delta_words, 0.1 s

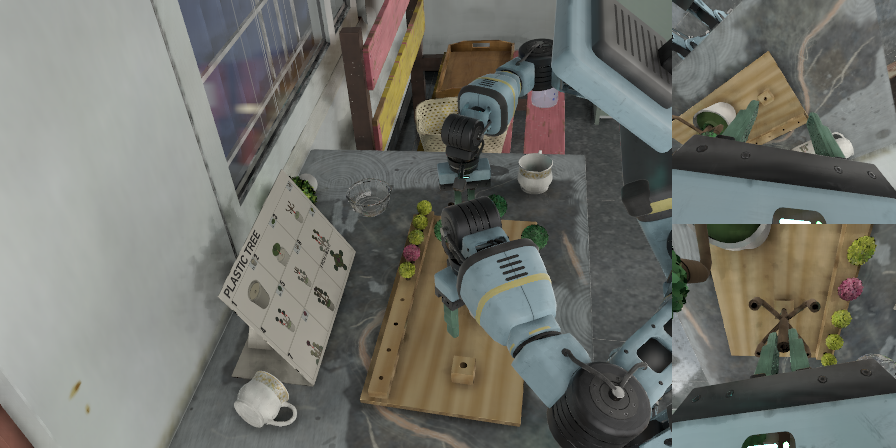R 156 996 1209, 0 100 0, -100 0 1, 15. L 104 863 757, -1 100 0, -87 -1 -49, 68. Base. Camera 1164, -9 63 77, 99 14 0

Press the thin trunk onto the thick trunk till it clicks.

R left 1 up 43 near 1 close 8 L right 0
